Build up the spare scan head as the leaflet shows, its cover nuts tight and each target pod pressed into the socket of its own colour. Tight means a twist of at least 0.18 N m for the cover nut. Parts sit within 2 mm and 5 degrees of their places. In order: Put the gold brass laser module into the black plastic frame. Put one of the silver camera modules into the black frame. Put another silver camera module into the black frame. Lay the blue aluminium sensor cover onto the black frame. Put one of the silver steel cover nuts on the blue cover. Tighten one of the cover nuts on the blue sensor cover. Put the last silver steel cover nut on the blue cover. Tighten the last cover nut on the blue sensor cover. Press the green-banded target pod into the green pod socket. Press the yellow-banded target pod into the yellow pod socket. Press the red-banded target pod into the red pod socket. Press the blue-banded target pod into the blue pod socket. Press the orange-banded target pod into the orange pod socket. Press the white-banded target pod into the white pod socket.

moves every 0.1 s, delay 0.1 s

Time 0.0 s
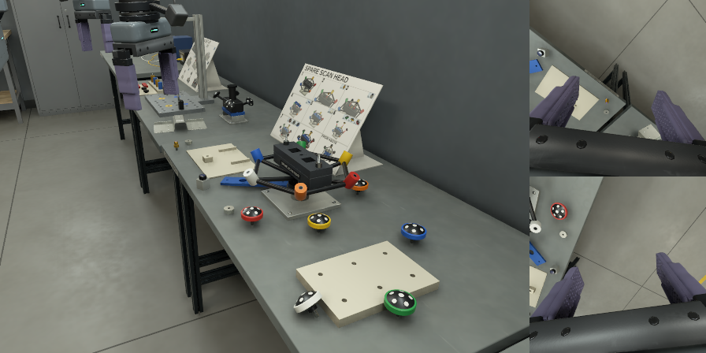C525 R452543429504600501457503410094e380458403 L387538544501600495418503557094e351453612

hold
R502501502500498498500
R505504504499495495500
R507507506498492492500
R509509508498490490500
R511509510498488488500
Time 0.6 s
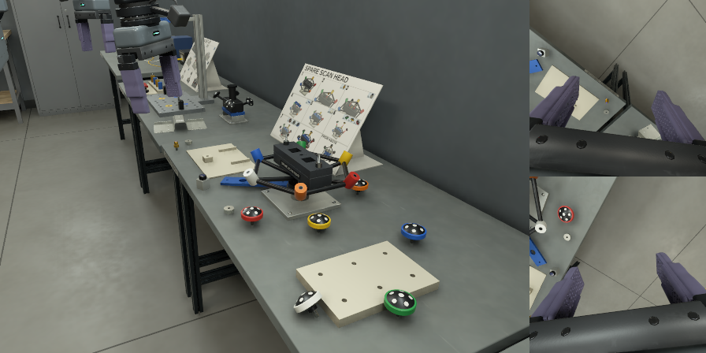C525 R454546431513599500466504406094e379459401 L387538544501600495418503557094e351453612

R512509510498487487500
R513509511498487487500
R512510511498487487500
R512510511498487487500
R512509511498487487500
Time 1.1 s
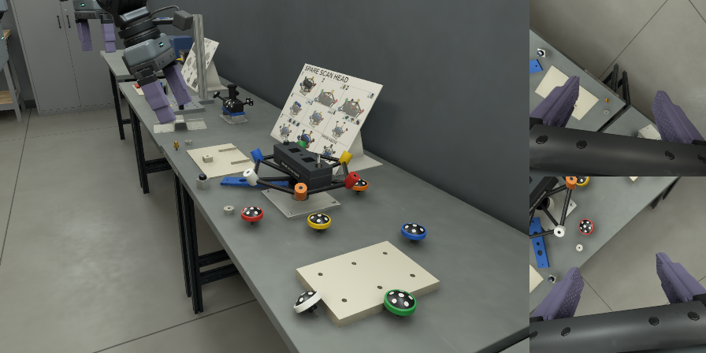C525 R461551437536593502491505401094e377465396 L387538544501600495418503557094e351453612

R511508511498488487500
R511509511498488488500
R509507509498490489500
R507505507499492492500
R504503504500495495500
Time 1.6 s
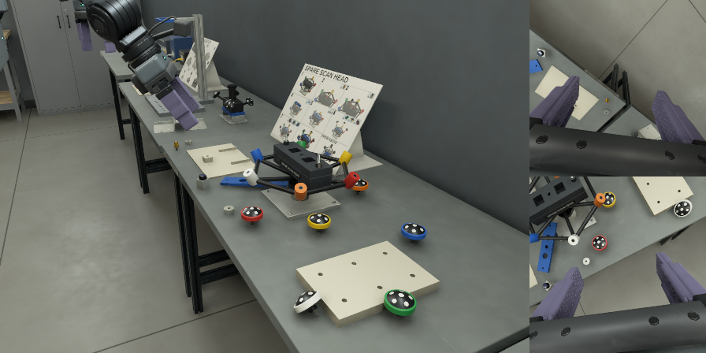C525 R467555442554584508514501401094e375470392 L387538544501600495418503557094e351453612

R502501502
hold
hold
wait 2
R500502500
R501505501501500500500
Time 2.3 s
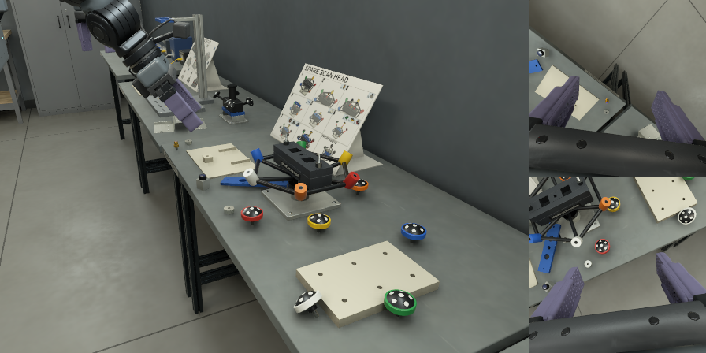C525 R467556443557582510516500401094e375472392 L387538544501600495418503557094e351453612

R501509503503500501500e503512496
R501513505504500501500e504518494
R502517507504500501500e506521494
R502520510505500501500e507525494
R502523514506499502500e508529494
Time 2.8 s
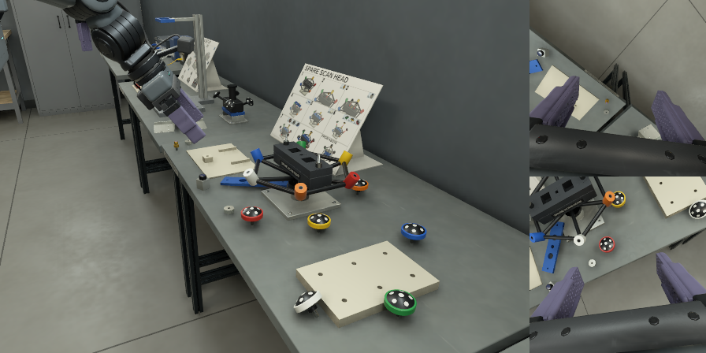C525 R468563446555582515516507402094e377479389 L387538544501600495418503557094e351453612

R502526518507498502500e511533496
R502529524507498502500e512536497
R500531531507497502500e517539502
R499533537507496503500e519540505
R498533544507494503500
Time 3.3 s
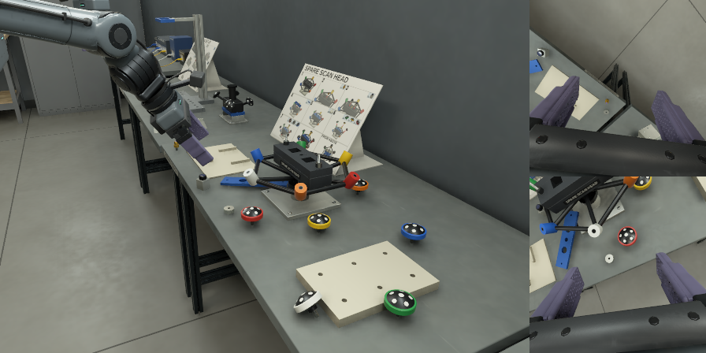C525 R469579459551581528520520404094e383498388 L387538544501600495418503557094e351453612

R496533551506493503500
R493531557506492502500e524542519
R491529564505490502500e527536524
R489524569504489501500e529534530
R484522572504487501500e528532534
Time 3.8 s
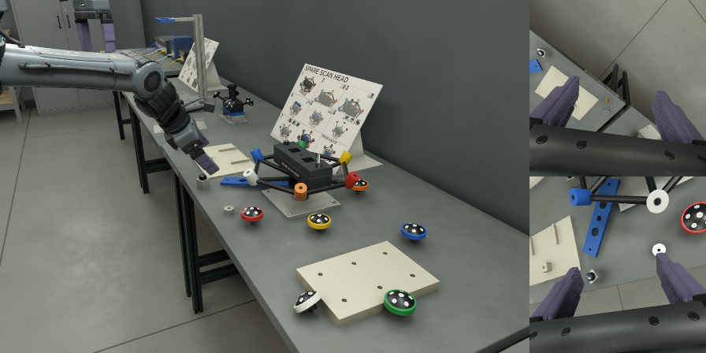C525 R466596490541580544534532411094e396521397 L387538544501600496418503557094e351453612

R480519574503486500500e528528538
R478515575501485498500e528524542
R476511575501485497500e527519546
R472508573500484496500e525514547
R470505568499484495500e523510549
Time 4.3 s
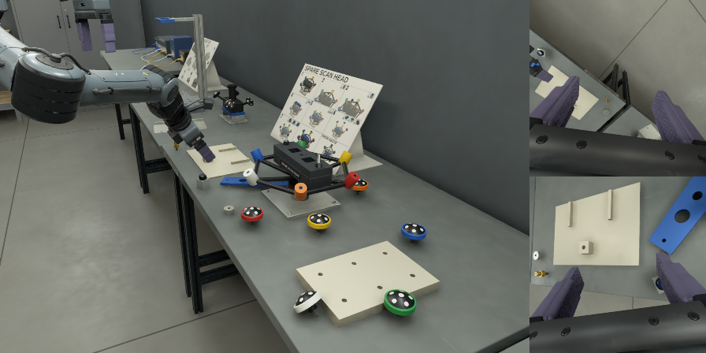C525 R455605532529577557558533425094e412535419 L387538544501600496418503557094e351453612

R470503563498484495500e520506548
R469501558498484494500e518500548
R470500552497485492500e515497546
R471499546497486492500e512495544
R473499541497486492500e509493541
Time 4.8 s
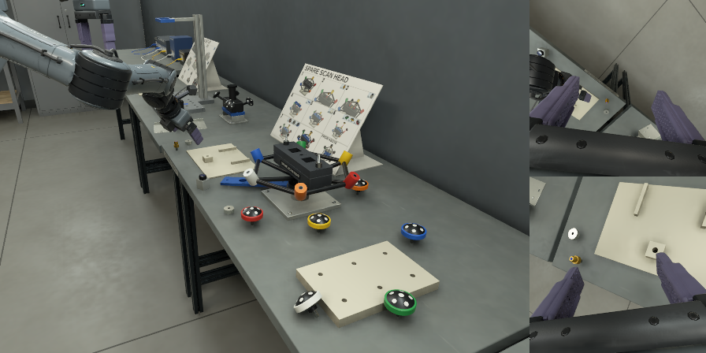C525 R438606565520577560581521445094e423538446 L387538544501600496418503557094e351453612

R476499535497487492500e507491538
R479499529498489492500e504493533
R481499524498491493500e503492529
R484499519498492494500e502491525
R488498516498493495500e501493520
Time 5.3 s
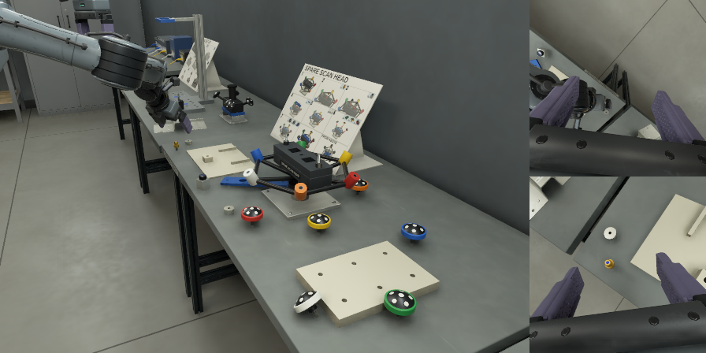C525 R426605582519577561593506464094e427533466 L387538544501600496418503557094e351453612

R491499512498495496500e500496515
R494500507499497497500e500497510
R497500503
hold
hold
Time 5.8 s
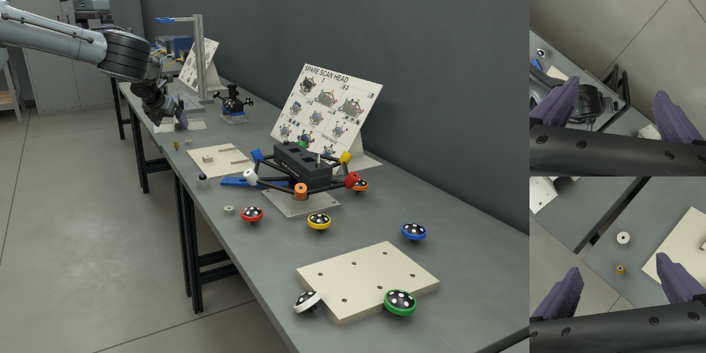C525 R423605586519578560595500470094e427531473 L387538544501600495418503557094e351453612

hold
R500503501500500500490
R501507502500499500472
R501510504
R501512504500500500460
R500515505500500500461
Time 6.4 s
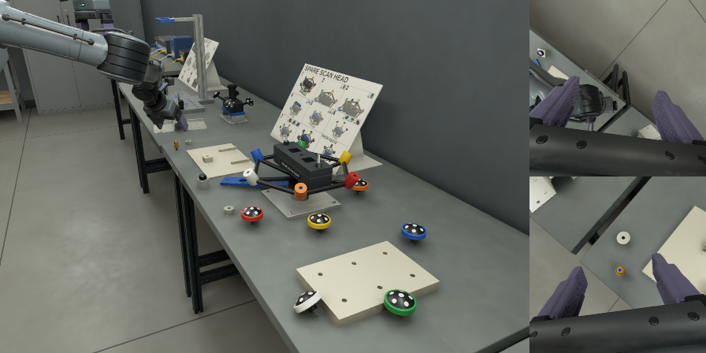C525 R423608588519578560596500471077e427532474 L387538544501600495418503557094e351453612

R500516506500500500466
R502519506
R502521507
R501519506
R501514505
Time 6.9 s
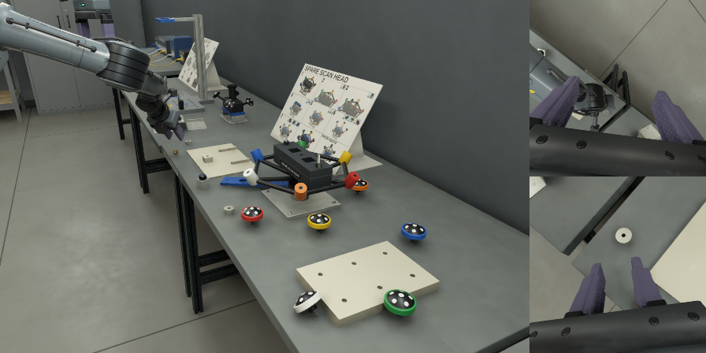C525 R424619591518578560596500471035e424537478 L387538544501600495418503557094e351453612

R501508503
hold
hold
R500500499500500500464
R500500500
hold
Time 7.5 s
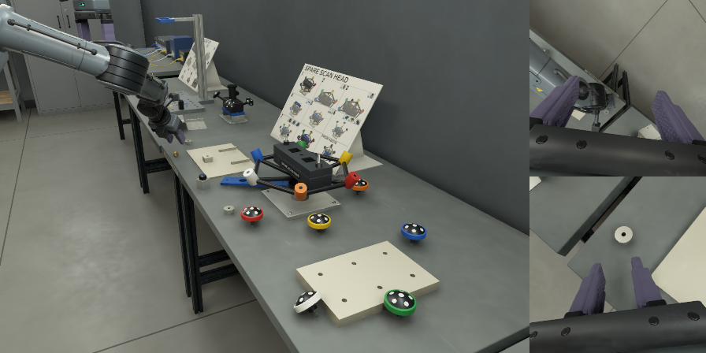C525 R424622592519578560596500470035e423539480 L387538544501600495418503557094e351453612

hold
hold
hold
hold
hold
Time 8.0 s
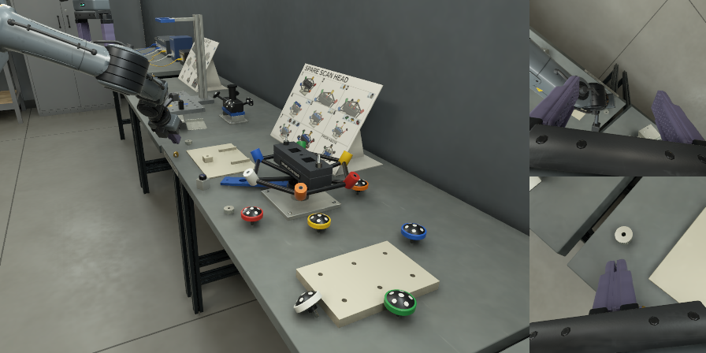C525 R424622592519578560596500470000e423539480 L387538544501600495418503557094e351453612

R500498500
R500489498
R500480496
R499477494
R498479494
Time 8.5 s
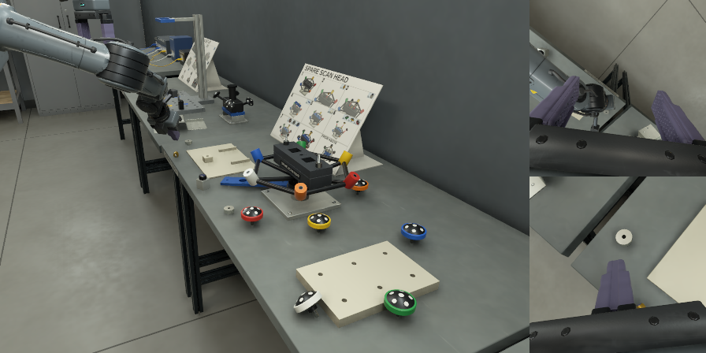C525 R424617591519578560596500470000e424537478 L387538544501600495418503557094e351453612

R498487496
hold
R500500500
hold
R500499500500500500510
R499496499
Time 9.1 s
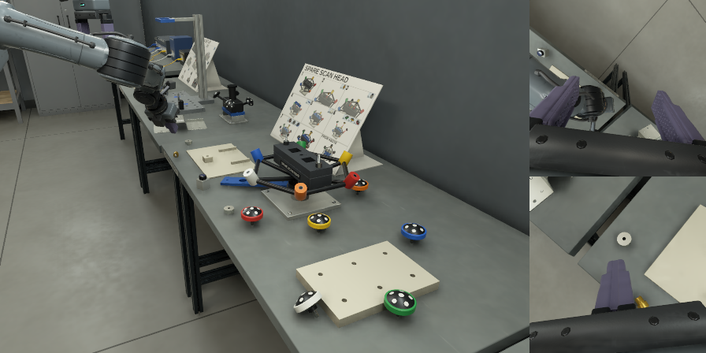C525 R423611589519578560596500470000e426534476 L387538544501600495418503557094e351453612

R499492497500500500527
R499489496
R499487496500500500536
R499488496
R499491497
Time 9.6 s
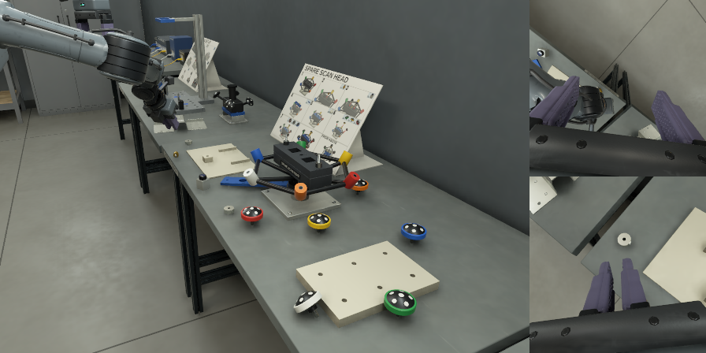C525 R423606588519578560596500471022e427532474 L387538544501600495418503557094e351453612

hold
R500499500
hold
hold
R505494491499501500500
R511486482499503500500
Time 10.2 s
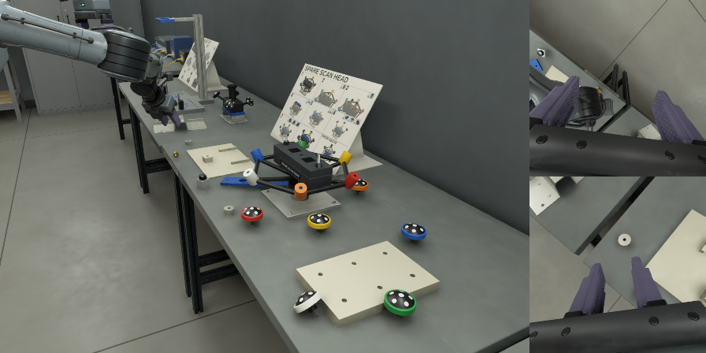C525 R422604587518578560596500470036e427531473 L387538544501600495418503557094e351453612

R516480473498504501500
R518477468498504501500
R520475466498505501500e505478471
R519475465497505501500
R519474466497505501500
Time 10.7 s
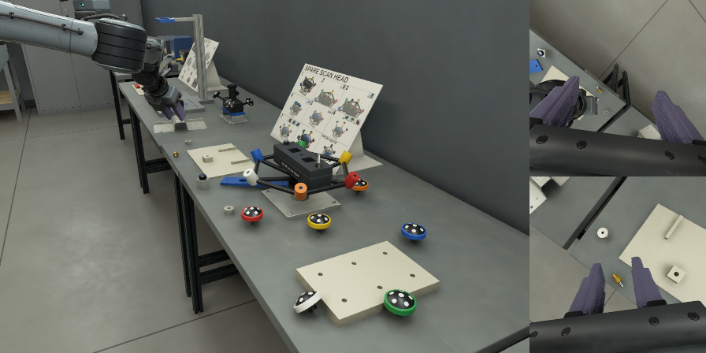C525 R431593572522580556593500463036e430523460 L387538544501600495418503557094e351453612

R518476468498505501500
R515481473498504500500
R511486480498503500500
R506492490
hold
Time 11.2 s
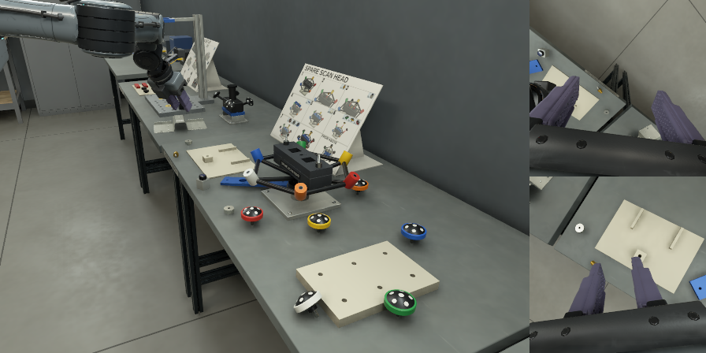C525 R439581556526582551590499456036e429514447 L387538544501600495418503557094e351453612

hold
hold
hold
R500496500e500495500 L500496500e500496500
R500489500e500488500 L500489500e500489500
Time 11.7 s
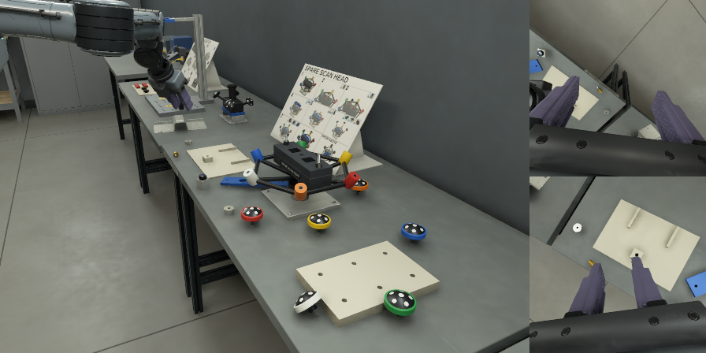C525 R440581556526582551590499456036e429514447 L387538544501600495418503557094e351453612

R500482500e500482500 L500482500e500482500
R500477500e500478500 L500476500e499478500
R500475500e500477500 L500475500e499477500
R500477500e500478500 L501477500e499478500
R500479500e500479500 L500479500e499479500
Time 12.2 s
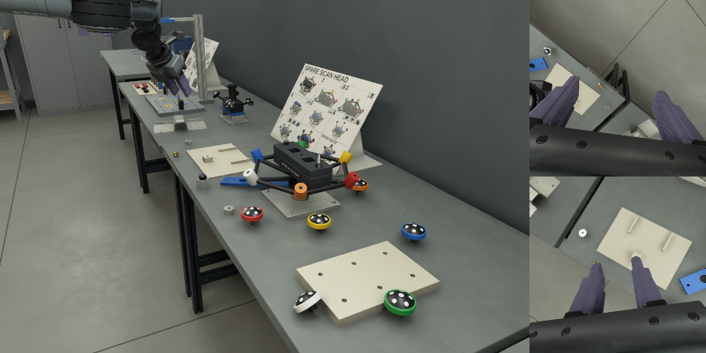C525 R440569556526582551590499456036e429504447 L387526544501600495418503557094e350443612

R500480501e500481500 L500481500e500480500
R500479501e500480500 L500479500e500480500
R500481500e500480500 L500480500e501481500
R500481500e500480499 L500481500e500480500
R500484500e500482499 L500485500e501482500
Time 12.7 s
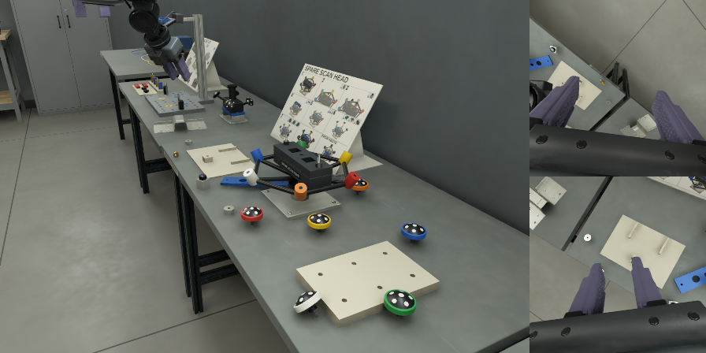C525 R440558556526582551590499456036e429493447 L387515544501600495418503557094e350432612

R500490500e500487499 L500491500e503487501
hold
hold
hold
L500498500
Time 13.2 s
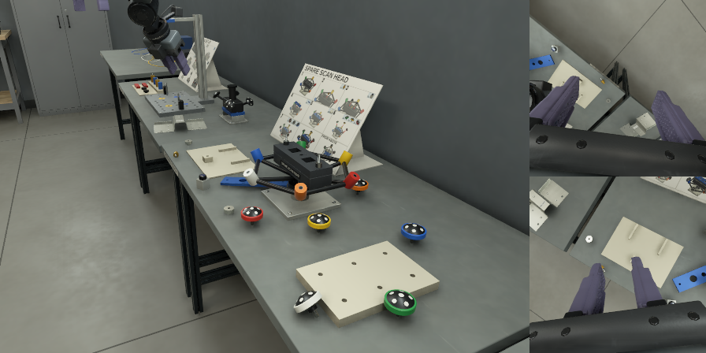C525 R440554556526582551590499456036e429487447 L387512544501600495418503557094e351427612

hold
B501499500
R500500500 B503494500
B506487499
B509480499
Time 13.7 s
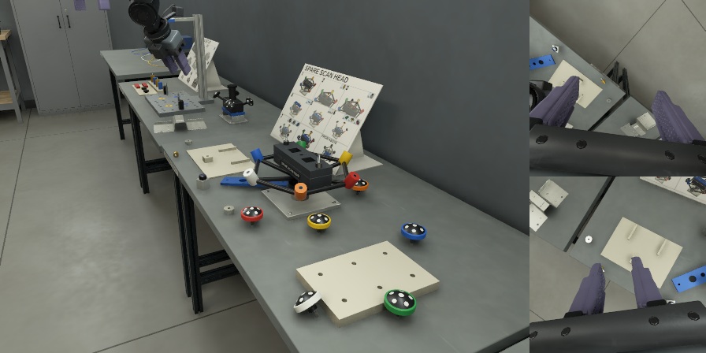C525 R441554555526582551590499456036e430487446 L388511543501600496418503557094e352427611

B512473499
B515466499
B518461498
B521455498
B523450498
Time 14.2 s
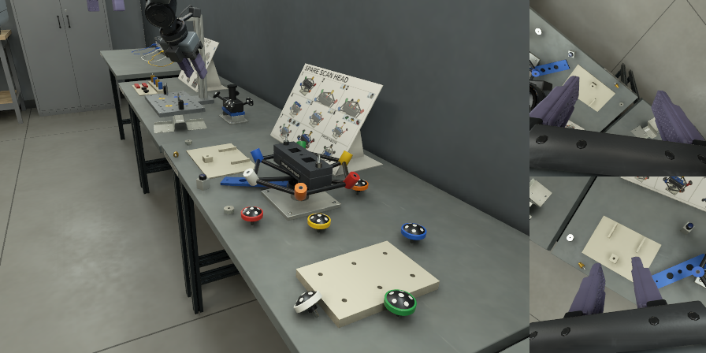C525 R456554541526582551589499455036e443487434 L403511529501600495418503558094e365427599

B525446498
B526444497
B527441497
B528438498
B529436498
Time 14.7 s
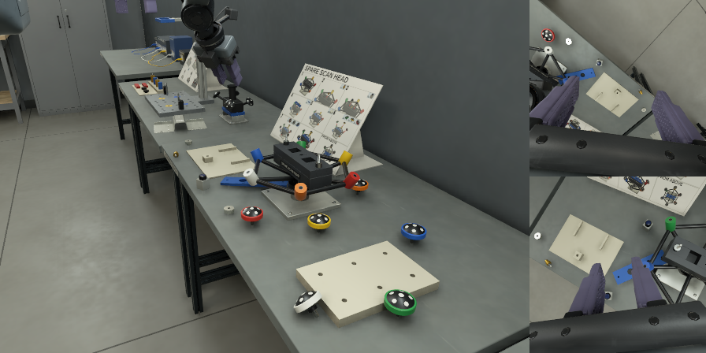C525 R482554517527582551589499454036e467487411 L429511506501600495419503558094e391427577

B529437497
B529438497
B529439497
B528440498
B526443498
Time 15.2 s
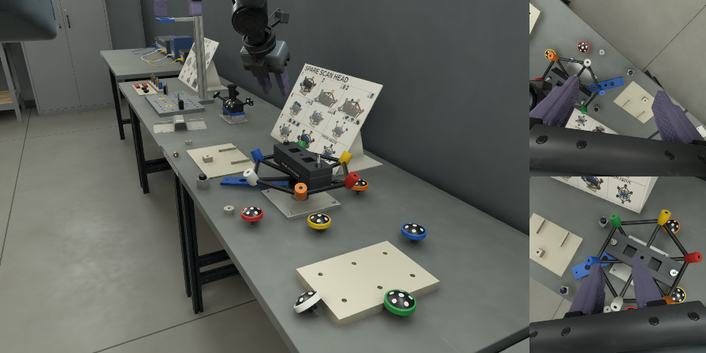C525 R512554490527582550588499453036e495487384 L458511480501600495419503559094e421427551

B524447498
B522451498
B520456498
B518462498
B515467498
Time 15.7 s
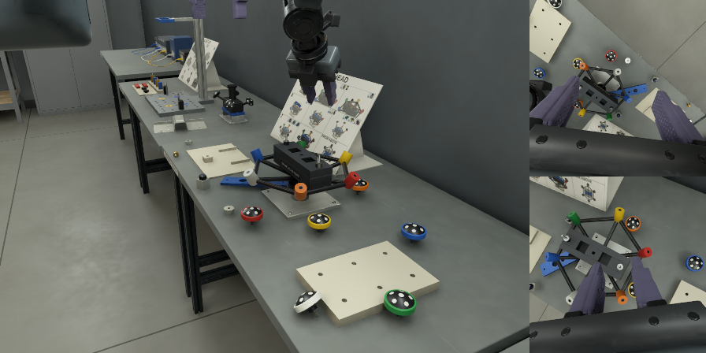C525 R534554469527582550588499453036e518487362 L481511459501600495420503560094e445427530

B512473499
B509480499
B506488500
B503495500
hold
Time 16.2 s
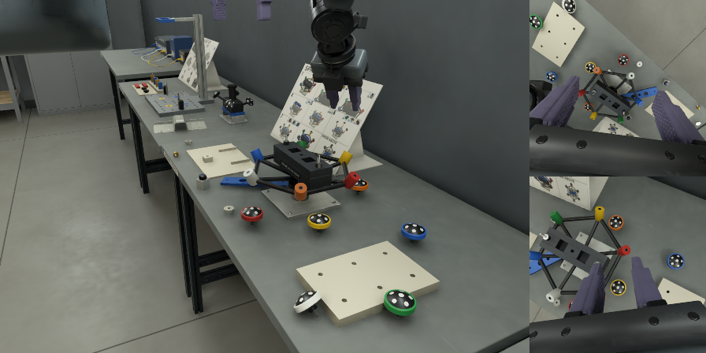C525 R544554460528582550588499453036e529487352 L490511450501600495420503560094e456427519

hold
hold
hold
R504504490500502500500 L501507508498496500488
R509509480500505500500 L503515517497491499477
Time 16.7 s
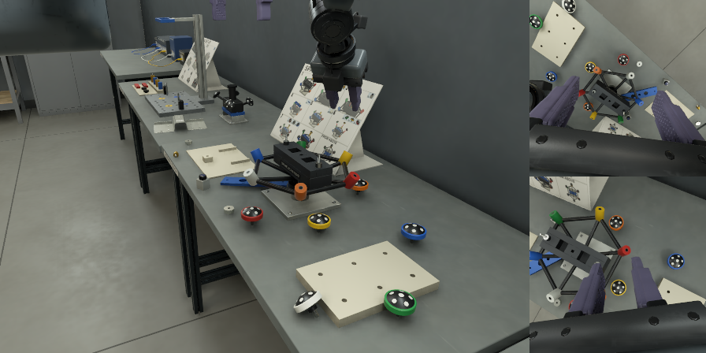C525 R544554460528582550588499452036e529487352 L490512450501600495420504559094e457427519

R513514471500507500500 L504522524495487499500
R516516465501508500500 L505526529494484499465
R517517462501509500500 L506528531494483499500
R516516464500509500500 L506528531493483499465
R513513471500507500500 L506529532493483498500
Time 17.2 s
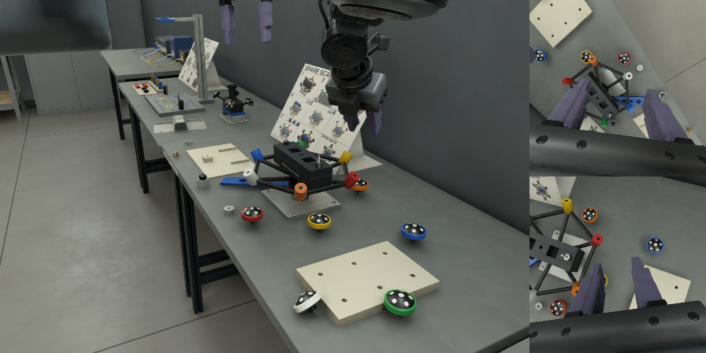C525 R552562442535582546580500440036e524490338 L493525465505599485407510534061e454438536

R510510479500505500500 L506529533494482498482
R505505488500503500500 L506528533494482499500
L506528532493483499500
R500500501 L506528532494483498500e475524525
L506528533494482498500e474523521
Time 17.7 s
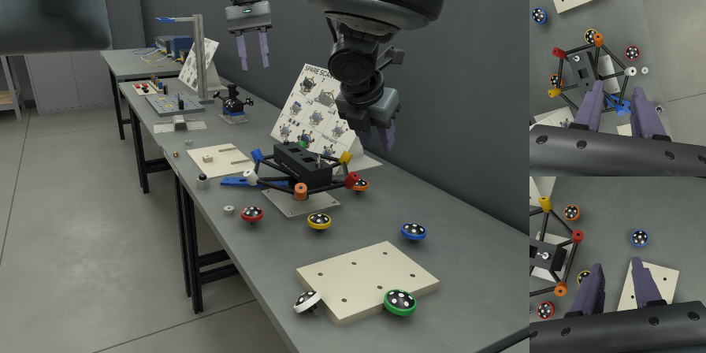C525 R555566434538582544576500435036e520492331 L497541483514596476401514500036e443454554

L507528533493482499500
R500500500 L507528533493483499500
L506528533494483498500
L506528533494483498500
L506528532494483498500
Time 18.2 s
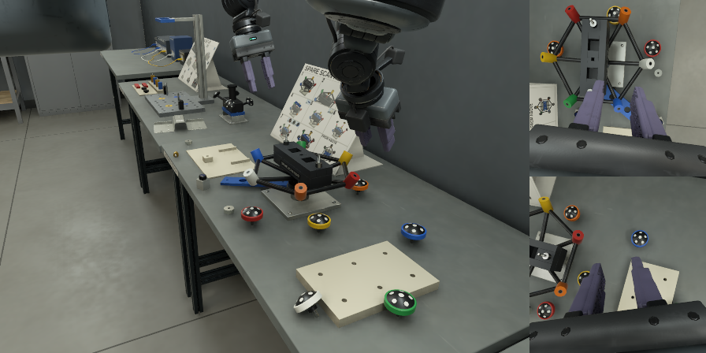C525 R555566434538582543576500435036e520492331 L500557501525592470407514465036e429468565

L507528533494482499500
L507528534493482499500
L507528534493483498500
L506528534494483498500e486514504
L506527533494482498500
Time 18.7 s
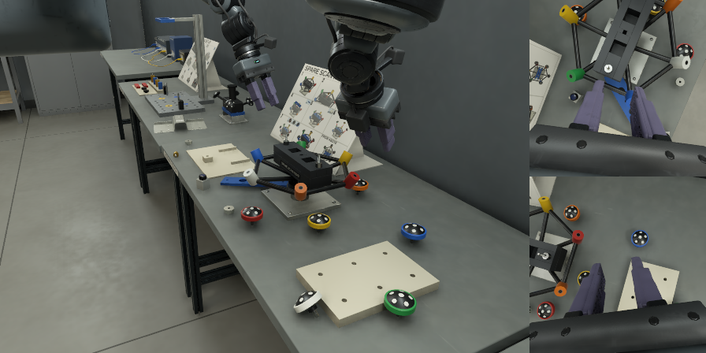C525 R555566434538582543576500435036e520492331 L504573520537588469424510435036e417479569

L504525531494482499500
L500524530494482500500
L497521527494482500500
L494519524495482501500
L490517523495482502500
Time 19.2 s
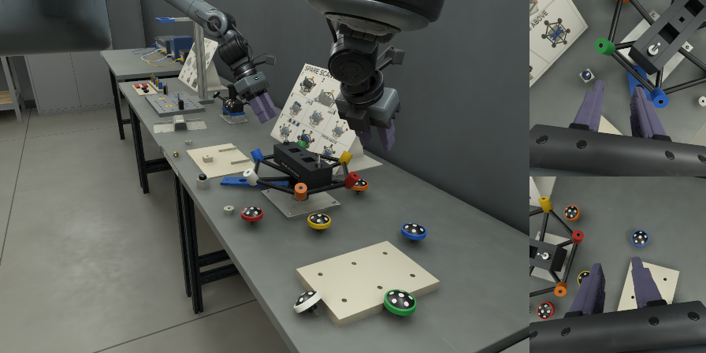C525 R555566434538582543576500435036e520492331 L505586536547584474451501413036e411486570

L488515521496482502500
L485513519496482503500
L483511516496483504500
L481510515496483504500
L479509514496482504500
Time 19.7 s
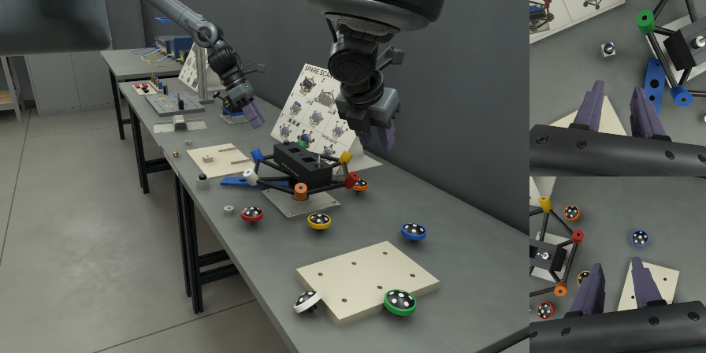C525 R555566434538582543576500435036e520492331 L497593547549585484483491402036e404489570

L478508513496482505500
L477507512496483505500
L477506511496483505500
L475506511496483505500e487495500
Re501496500 L475507511496483506500
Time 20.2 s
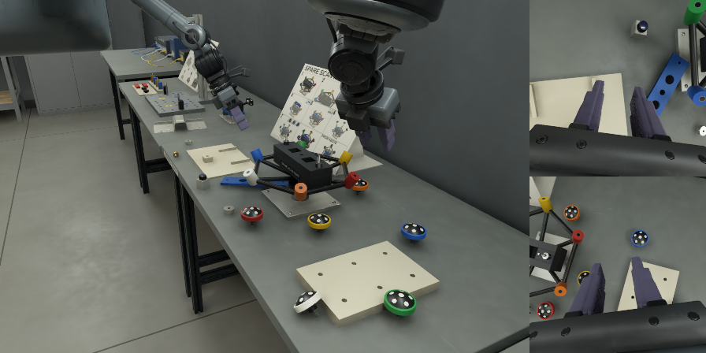C525 R555566434538582543576500435036e520492331 L485597554545589493518483403036e395490570

L476506511496482506500
L476506511497482505500
L475507511497483505500
L475507510496483506500
L476506511496483506500
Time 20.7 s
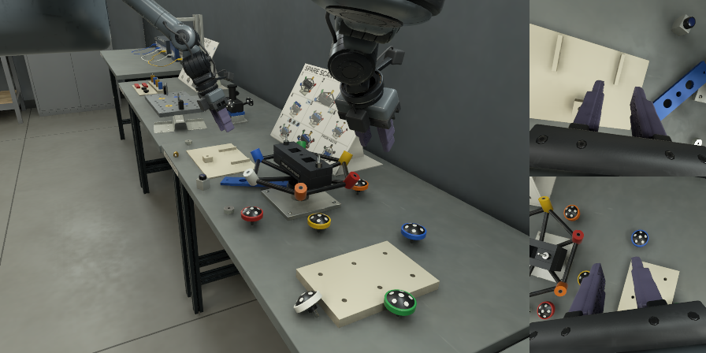C525 R555566434538582543576500435036e521491331 L469601561536593501554480418036e388488569

L475506511496483505500
L474506510496482505500
L475506510496482506500
L476506510496483506500
L475506510496483505500
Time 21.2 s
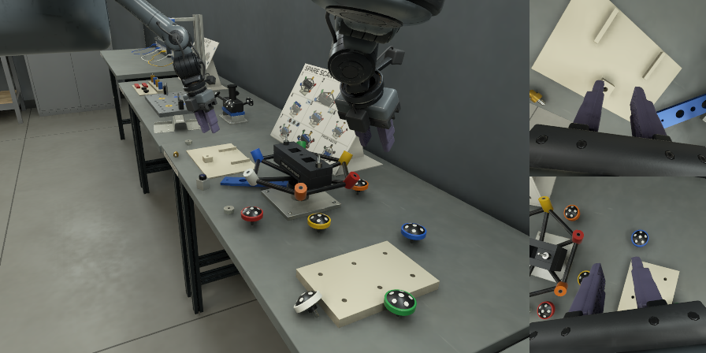C525 R555566434538582543576500435036e521491331 L457604566526596504578482440036e383487569

L474506510496483505500
L475506510496483506500
L476506510496483506500
L476506510496483505500
L475506509496483505500
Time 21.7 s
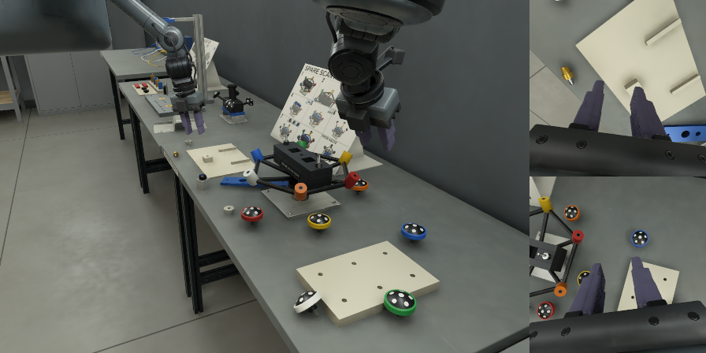C525 R555566434538582543576500435036e521491331 L443608572515599503594487470036e379487568

L474506509496482506500
L475506509497482506500
L476506509497483505500
L477505508496485505500
L482504507497488504500
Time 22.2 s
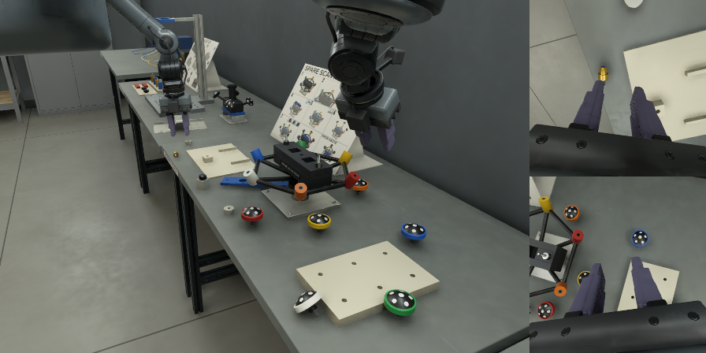C525 R555566434538582543576500435036e521491331 L430611577504600499600496503036e377487567

L487503505498491503500
L493502502499495502500
hold
hold
L501509501
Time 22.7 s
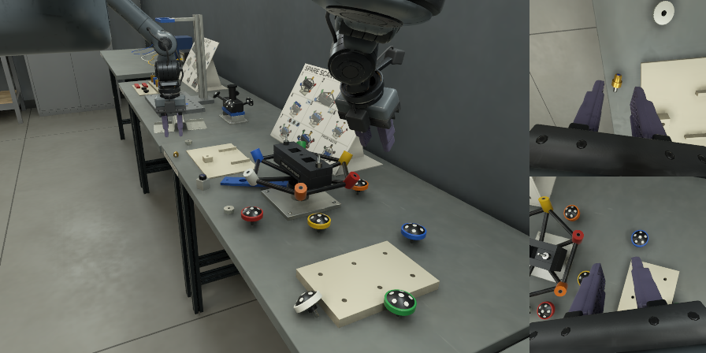C525 R555566434538582543576500435036e521491331 L425612578501600497599500515036e377487567

L501520502500501500500
L501526501499501500500
L501527501
L500525500500501500500
L499521500e518509502
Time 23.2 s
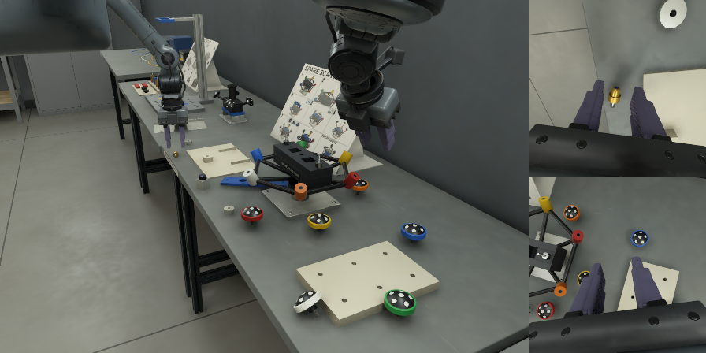C525 R555566434538582543576500435036e521491331 L425625579500600496599500513036e386493568

L500516500e514506501
L501510500
L499506500
hold
L500503500500500500464
